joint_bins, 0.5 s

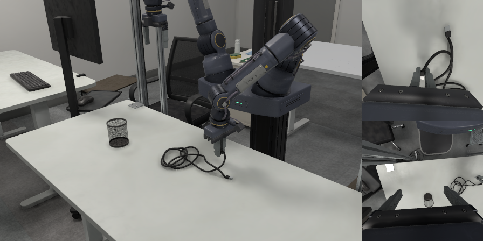R joints 2 5 16 98 -21 83 18, 386 -222 368, 0 0 -100, 0 100 0, 110. L joints 26 54 29 94 -50 53 -64, 476 213 47, -11 -9 -99, 99 -10 -10, 11. Torso joints 505. Camera 1326 954 679, -61 -68 -41, -73 68 -4

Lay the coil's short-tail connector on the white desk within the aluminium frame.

128 128 128 128 128 128 128 255 122 132 126 116 128 135 127 0 128
